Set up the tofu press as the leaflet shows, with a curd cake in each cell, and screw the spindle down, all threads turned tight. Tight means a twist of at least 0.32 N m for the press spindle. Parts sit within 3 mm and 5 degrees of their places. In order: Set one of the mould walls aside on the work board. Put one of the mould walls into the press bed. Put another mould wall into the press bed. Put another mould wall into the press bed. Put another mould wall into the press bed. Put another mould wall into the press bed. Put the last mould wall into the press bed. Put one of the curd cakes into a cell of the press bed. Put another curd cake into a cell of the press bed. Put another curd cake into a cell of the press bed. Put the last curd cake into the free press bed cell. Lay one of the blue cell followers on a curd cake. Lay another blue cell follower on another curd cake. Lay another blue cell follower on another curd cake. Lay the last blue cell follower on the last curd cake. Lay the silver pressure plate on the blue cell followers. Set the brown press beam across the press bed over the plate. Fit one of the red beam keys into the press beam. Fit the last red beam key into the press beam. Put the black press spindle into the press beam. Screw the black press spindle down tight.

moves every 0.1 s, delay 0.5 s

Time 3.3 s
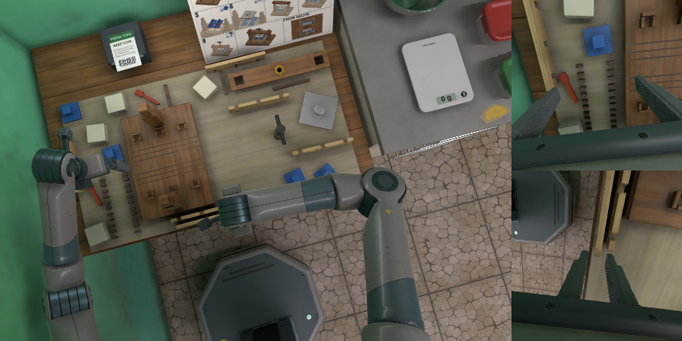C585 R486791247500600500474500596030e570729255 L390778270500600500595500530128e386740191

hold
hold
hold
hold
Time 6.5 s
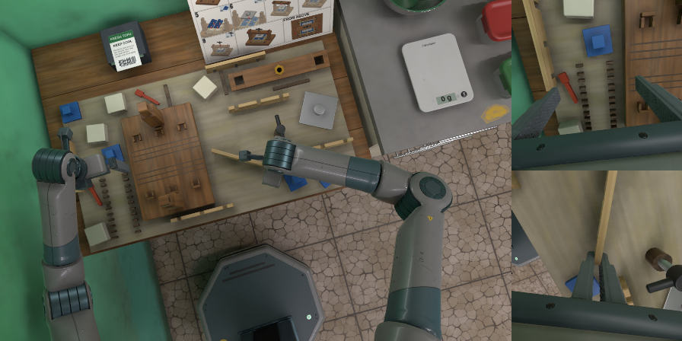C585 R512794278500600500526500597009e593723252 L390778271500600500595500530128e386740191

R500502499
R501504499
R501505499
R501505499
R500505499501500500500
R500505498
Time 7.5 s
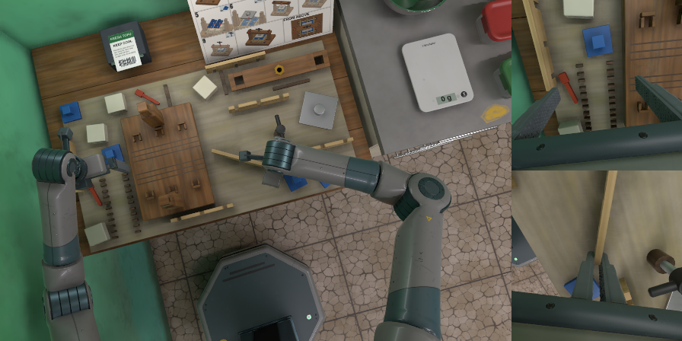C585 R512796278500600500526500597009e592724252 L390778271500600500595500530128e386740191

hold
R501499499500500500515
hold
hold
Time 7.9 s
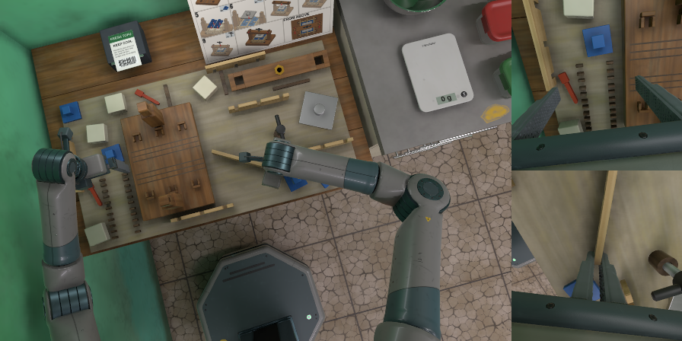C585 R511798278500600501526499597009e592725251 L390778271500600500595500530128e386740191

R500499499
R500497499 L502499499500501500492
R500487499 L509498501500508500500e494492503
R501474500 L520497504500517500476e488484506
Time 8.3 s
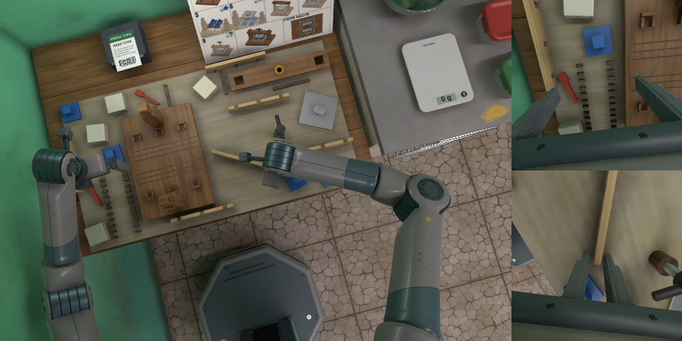C585 R512798278500600501526499597024e592725251 L390778271500600500595500530128e386740191

R505457504 L532495508501529500500e483475511
R511446509 L543495511500539500460e484468517
R519442516 L551494513500546500460e485460523
R526443523 L555494514500549499460e492459527
R533452529 L555494514500549499483e504468529
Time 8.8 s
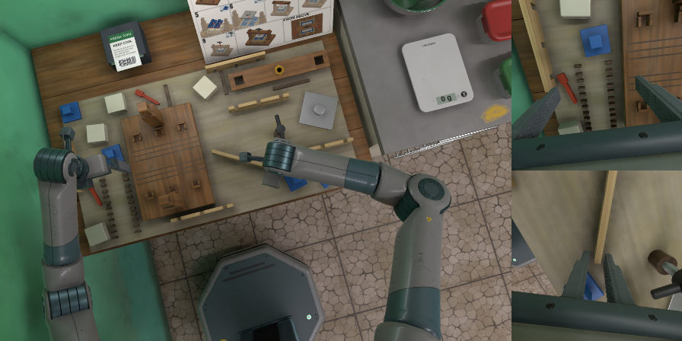C585 R512797278500600501526499597024e593725251 L391778271500600500596500528128e386740191

R535461531499500499500 L555494514500549499470
R531473527 L556494514500550499500
R524482521 L556493514500550499486
R514490512 L553494513500548499500
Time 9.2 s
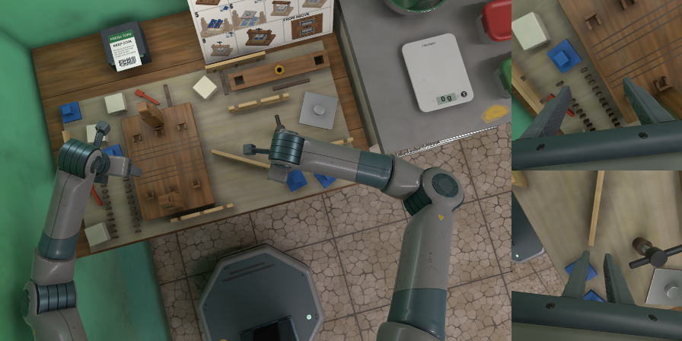C585 R515779282500600501526499597024e596717254 L405776275499600500598501482088e381730195

L548494512500544499494
L538496509500535500500
L528496507501525500500
L516497503501514500500
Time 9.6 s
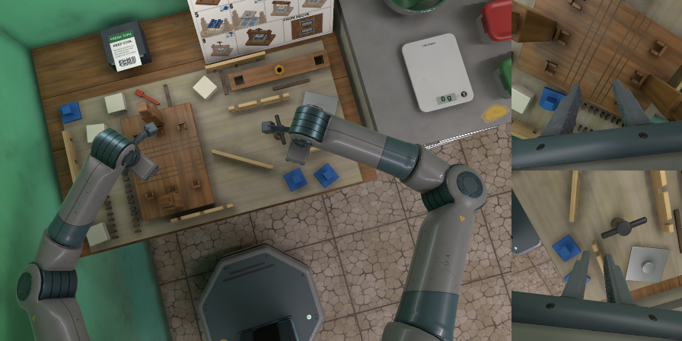C585 R526767292500600500526500597024e602708255 L424775280499600500573500431041e383721204

hold
L501498499500502499500
hold
R500499499
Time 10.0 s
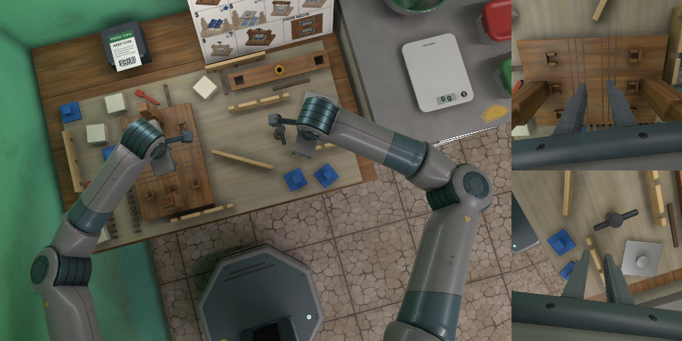C585 R529766294500600500526500597024e604706255 L439773284499600500532500405034e392717213

hold
hold
hold
L499498497
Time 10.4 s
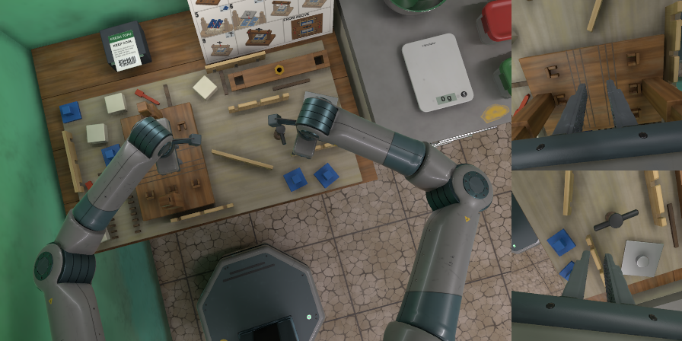C585 R529766294500600500526500597024e604706255 L442773285500600500524500403034e395716215

hold
hold
hold
hold
B501497500
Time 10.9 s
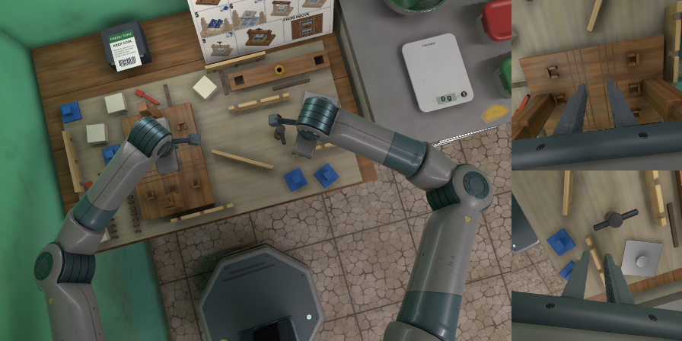C585 R529766294500600500526500597024e604706255 L442773285500600500524500403034e395716215

B504490500
B508478500
B512466500
B516455500
B520447500
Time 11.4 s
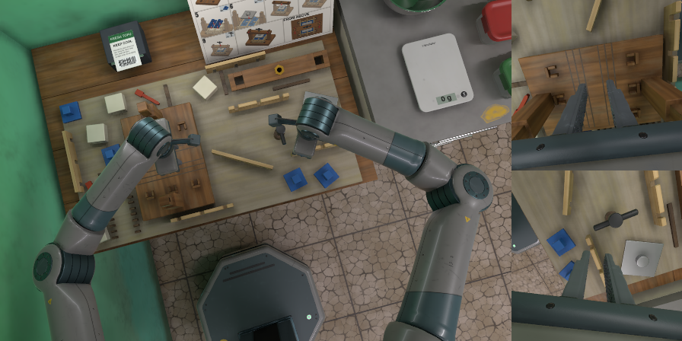C585 R529766294500600500526500597024e604706255 L442773285500600500524500403034e394717214

B522440500
B523437500
B523436500
B523437500
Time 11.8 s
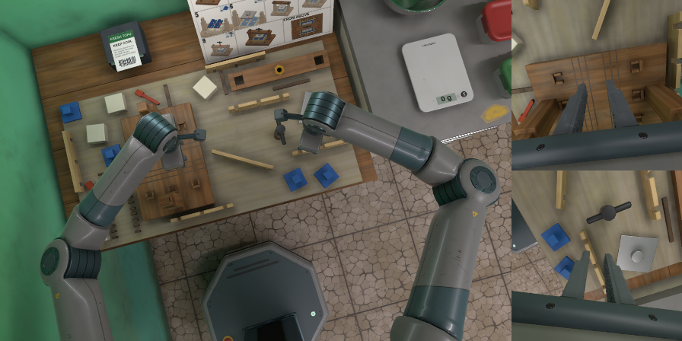C585 R534765299501600501526499597024e611706260 L447773289501600500524500403034e401717219

B521440500
B519446500
B516454500
B513464500
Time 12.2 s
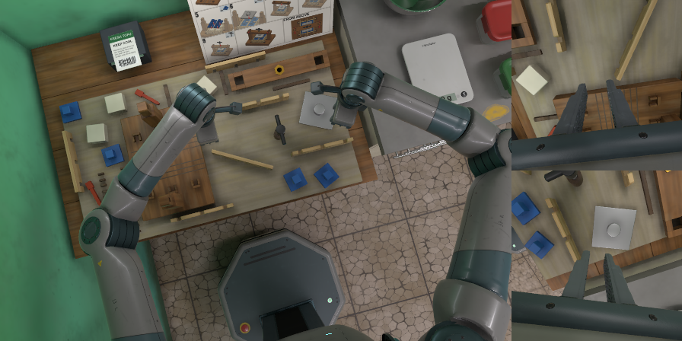C585 R556766315500600500526500597024e631706275 L469773305500600500524500403034e421717235

B509475500
B505488500
hold
hold
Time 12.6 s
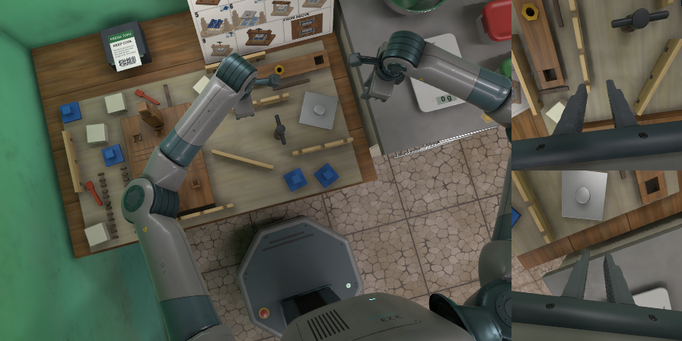C585 R577766331500600500526500597024e652706291 L490773321500600500524500403034e442717251

hold
hold
hold
hold
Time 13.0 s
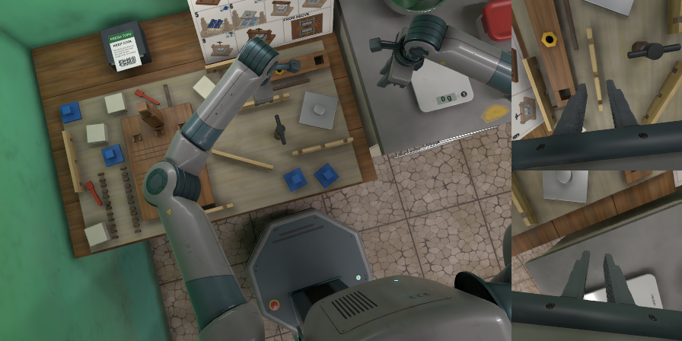C585 R586766338500600500526500597024e661706299 L499773328500600500524500403034e451717258

hold
hold
L499509498
L501520499
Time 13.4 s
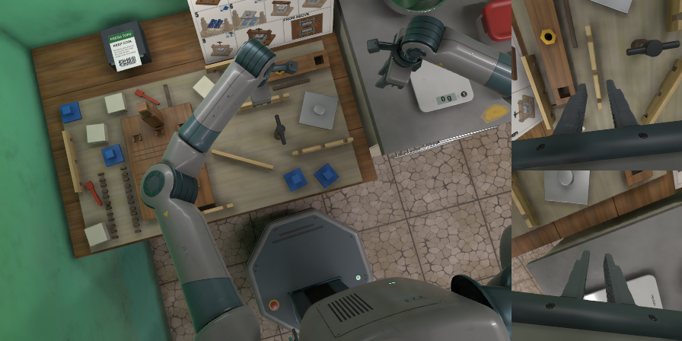C585 R585765337501600500526500597024e661706298 L498773328500600500524500403034e451717258

R500499499 L502533500
L501538500
L500540499
L499538499
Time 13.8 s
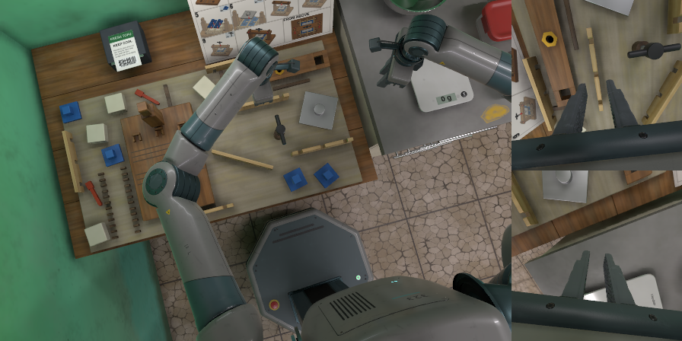C585 R586766338500600500526500597024e661706298 L499773328500600500524500403034e451717258

L499532498
L499524499
L500513499
L500506498
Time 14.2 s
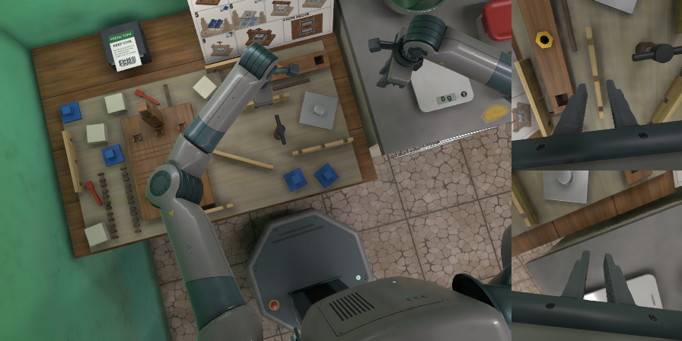C585 R586766338500600500526500597024e661706298 L499782328500600499524499403034e453720257

hold
L499499498501500500466
hold
hold
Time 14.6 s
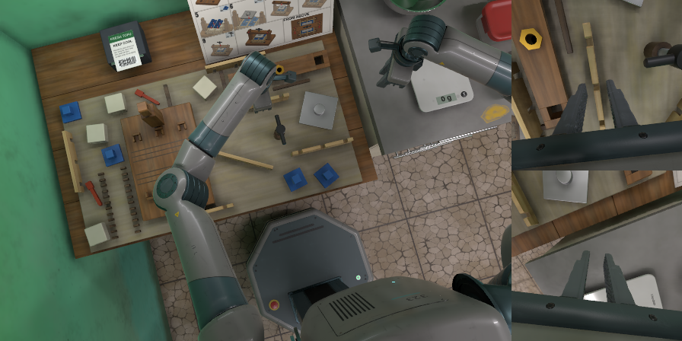C585 R586766338500600500526500597024e661706298 L499793329500600500524500403034e455725255

hold
hold
hold
hold
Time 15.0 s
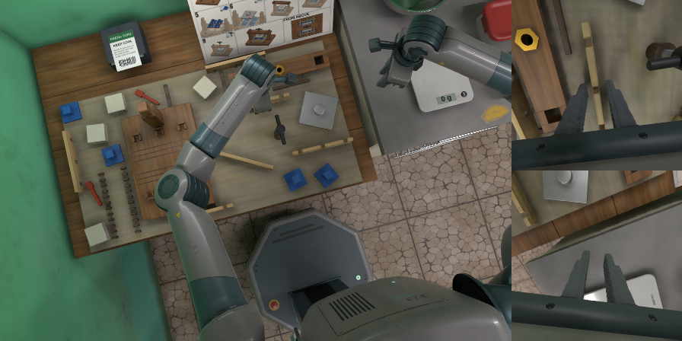C585 R586766338500600500526500597024e661706298 L499795328500600500524500403016e456726255

L494490497500504500500
L487482495500510500500
L470478490500521500500
L455480484500530500500
L443483479500538500500
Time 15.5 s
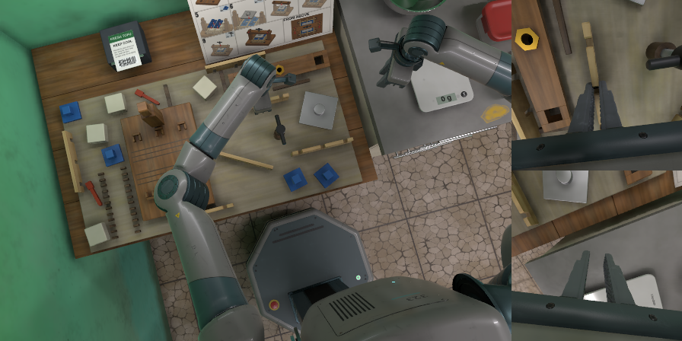C585 R586766338500600500526500597024e661706298 L499795328500600500524500403009e455726254

L439483476499542500500
L440483472499544500500
L443483467499545500500
L447483461499545500500
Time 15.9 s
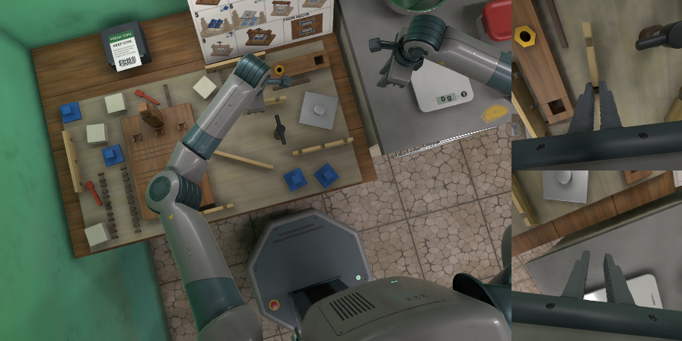C585 R586766338500600500526500597024e661706298 L494790327500600501510501400009e451724254

L452482455499545500500
L456483450499545500500
L460485447499544500500
L465492448499541500500
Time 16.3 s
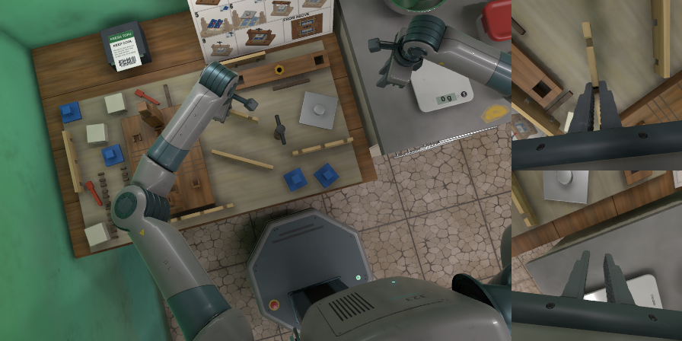C585 R586766338500600500526500597024e661706298 L474785319500600500462500407009e435718245

L470500453499536500500
L479510466499525500500
L489515481500514499500
L496513493
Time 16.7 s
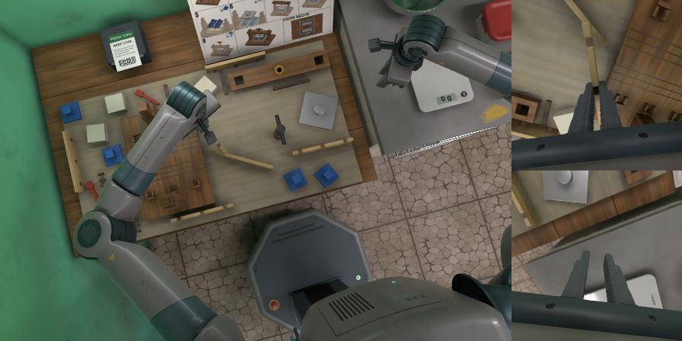C585 R586766338500600500526500597024e661706298 L458779305500600500421500439009e418711232

hold
hold
L501499499500500501500
hold
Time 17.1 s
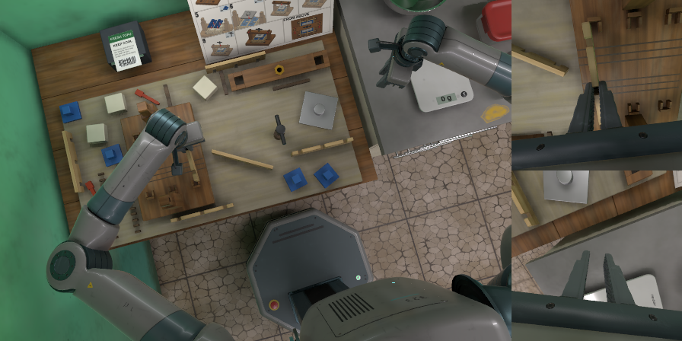C585 R586766338500600500526500597024e661706298 L448780290500600500404500473009e407707217

hold
hold
L500499499
hold
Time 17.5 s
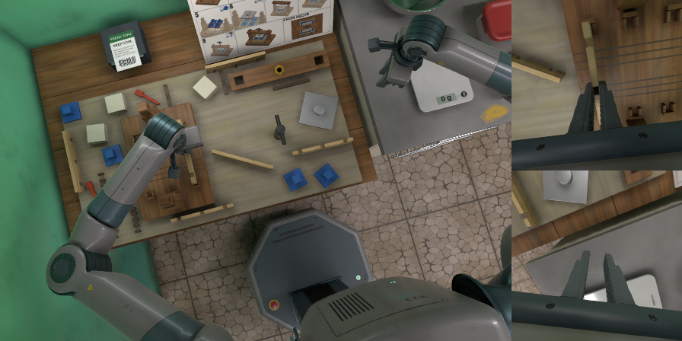C585 R586766338500600500526500597024e661706298 L447783290500600500403500475009e407708215

L501499499
L501499500
hold
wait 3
L500499498
